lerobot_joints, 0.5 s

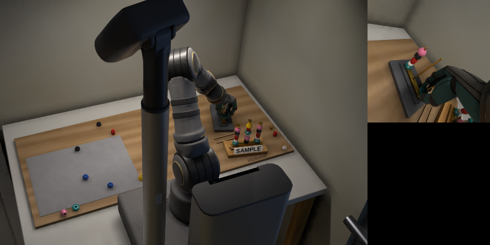R joints -5 30 -37 116 -37 22 91, 406 -273 69, 0 0 -100, 12 -99 0, 14, tips 13 25 105, 20 53 105, 5 52 104. Torso joints 583. Base. Camera -686 390 1160, 67 -31 -67, -38 -92 5
{"j1.pos": -5.3, "j2.pos": 30.5, "j3.pos": -37.2, "j4.pos": 116.0, "j5.pos": -36.6, "j6.pos": 22.4, "j7.pos": 90.8, "grip.pos": 18, "thumb_x.pos": 12.9, "thumb_y.pos": 25.2, "thumb_z.pos": 104.5, "index_x.pos": 19.8, "index_y.pos": 52.5, "index_z.pos": 105.2, "middle_x.pos": 5.1, "middle_y.pos": 51.8, "middle_z.pos": 104.2, "t1.pos": 583.4, "forward.pos": 0.0, "left.pos": 0.0, "turn_left.pos": 0.0}

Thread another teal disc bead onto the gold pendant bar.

{"j1.pos": -5.2, "j2.pos": 19.2, "j3.pos": -36.7, "j4.pos": 114.1, "j5.pos": -35.4, "j6.pos": 33.1, "j7.pos": 82.7, "grip.pos": 28, "thumb_x.pos": 12.4, "thumb_y.pos": 21.5, "thumb_z.pos": 104.7, "index_x.pos": 20.0, "index_y.pos": 56.0, "index_z.pos": 105.4, "middle_x.pos": 5.1, "middle_y.pos": 56.6, "middle_z.pos": 104.2, "t1.pos": 583.4, "forward.pos": 0.2, "left.pos": 0.0, "turn_left.pos": 0.0}
